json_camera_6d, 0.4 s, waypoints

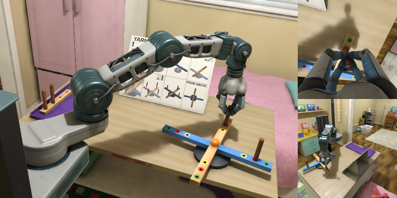R 319 44 1215, 1 85 53, 64 40 -66, 10, tips 0 -15 157, 16 0 157, 0 14 158, -14 0 156. Base. Camera 773, 7 -85 -51
{"arm": {"position": [0.319, 0.044, 1.215], "rotation": [0.769, -0.345, 0.537, 0.639, 0.399, -0.658], "gripper": 0.010, "thumb": [0.000, -0.015, 0.157], "index": [0.016, 0.000, 0.157], "middle": [0.000, 0.014, 0.158], "ring": [-0.014, 0.000, 0.156]}, "base": [0.000, 0.000, 0.000]}

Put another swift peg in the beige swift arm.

{"arm": {"position": [0.319, 0.047, 1.216], "rotation": [0.769, -0.345, 0.538, 0.639, 0.398, -0.658], "gripper": 0.000, "thumb": [0.001, -0.006, 0.152], "index": [-0.002, -0.001, 0.147], "middle": [0.003, 0.000, 0.150], "ring": [-0.003, -0.001, 0.150]}, "base": [0.000, 0.000, 0.000]}
